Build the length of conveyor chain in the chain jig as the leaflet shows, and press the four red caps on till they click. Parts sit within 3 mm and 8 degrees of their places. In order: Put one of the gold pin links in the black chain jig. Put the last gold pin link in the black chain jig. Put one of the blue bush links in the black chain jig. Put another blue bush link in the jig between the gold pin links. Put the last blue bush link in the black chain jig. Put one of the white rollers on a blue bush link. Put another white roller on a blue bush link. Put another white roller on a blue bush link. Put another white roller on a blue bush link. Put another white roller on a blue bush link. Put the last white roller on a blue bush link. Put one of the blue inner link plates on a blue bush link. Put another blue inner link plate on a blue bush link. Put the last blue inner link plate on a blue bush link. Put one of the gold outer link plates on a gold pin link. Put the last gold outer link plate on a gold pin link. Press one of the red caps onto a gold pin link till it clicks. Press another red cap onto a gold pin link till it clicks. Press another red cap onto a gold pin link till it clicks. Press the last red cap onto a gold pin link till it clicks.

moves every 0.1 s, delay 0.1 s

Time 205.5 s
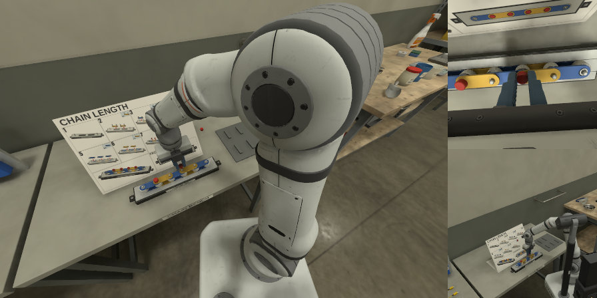C550 R459628333500600500589500546016e518518283

hold
R501500499
R502500497
R502501495
R502501494
R502501495
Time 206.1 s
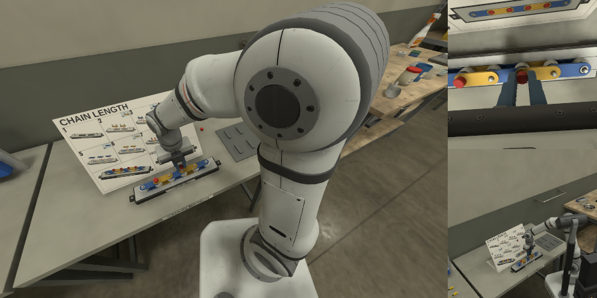C550 R460628331500600500589500546016e519518282

R502503497
R501505499
R500506500
R500505500
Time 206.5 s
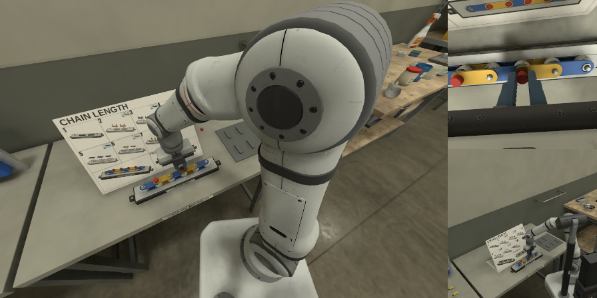C550 R461630330500600500589500546016e519518282

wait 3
R500501500
R500503500
R500504500
R500505500
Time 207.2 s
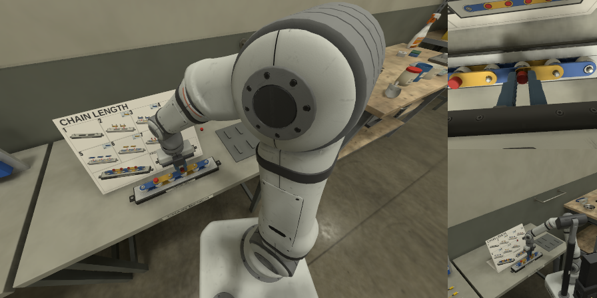C550 R460631330500600500589500546016e518518283

hold
hold
R500502500
R500500500
hold
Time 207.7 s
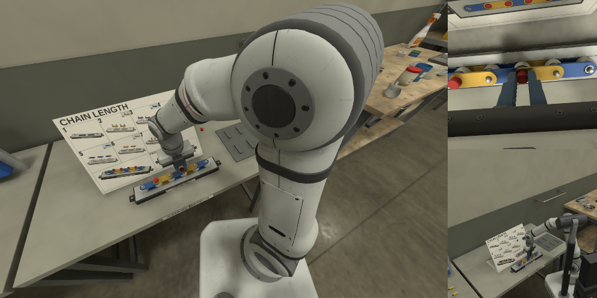C550 R460631330500600500589500546016e518518282

hold
R500500500500500500510
R500500500500500500509
hold
hold
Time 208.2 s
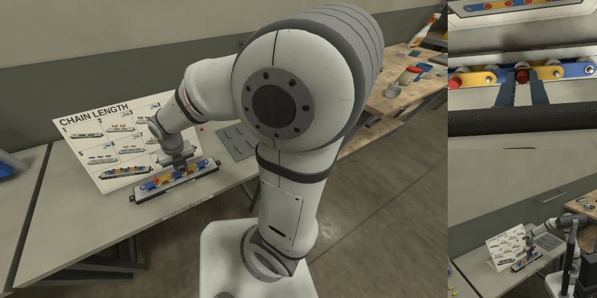C550 R460631330500600500589500546025e518518282

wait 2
R500493500
R501486502500499500509
R505480509501495500500
R510479520501490501500
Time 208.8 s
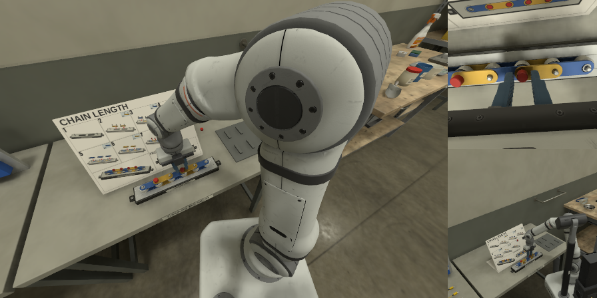C550 R461628331500600500589500547025e520517281

R516480534502483502500
R522483545503476502500
R526486553504470502500
R527489556503466503500
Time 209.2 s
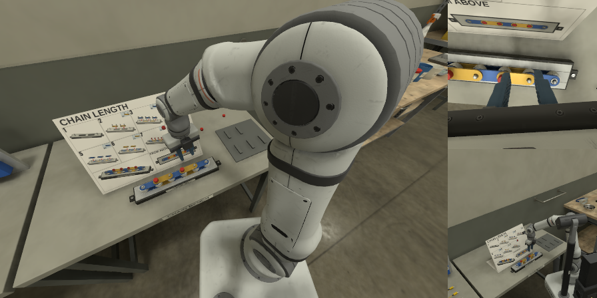C550 R469619348496600503569501573034e523517283

R526491558503465504500
R523493558503466504500
R518496555503469504500
R513499551502474503500
